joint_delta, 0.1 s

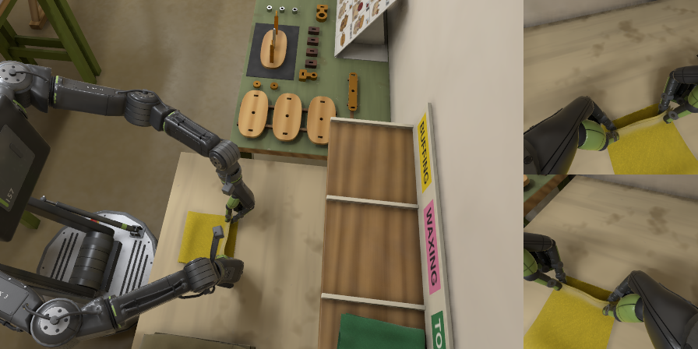R joints 80 22 -94 56 98 -57 44, 602 -71 31, -41 44 -80, 89 1 -46, 0, tips 14 40 126, 16 55 126, 6 45 62, -10 43 56, -22 42 51. L joints 64 14 -56 54 65 -73 43, 609 49 31, -40 -44 -80, -90 -1 45, 0, tips 15 -39 125, 16 -53 126, 6 -45 63, -10 -43 56, -22 -42 51. Torso joints 387. Base. Camera 760 -387 1145, -6 47 -88, 99 12 -1

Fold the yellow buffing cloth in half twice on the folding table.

R499491500484499498493500t502516495i502486495m500499501r500500500l500500500 L505491501477500507485501t501488496i502511496m500500500r500500500l501501501
